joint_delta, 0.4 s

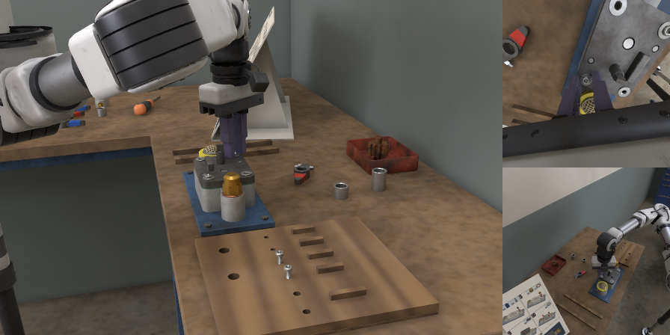R joints 62 108 -79 133 -70 85 129, 572 48 78, 0 0 -100, -84 -55 0, 18. Torso joints 479. Base. Camera 400 -822 383, 21 91 -36, 97 -24 -3

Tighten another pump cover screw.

R483430528498470570038500 B500500500
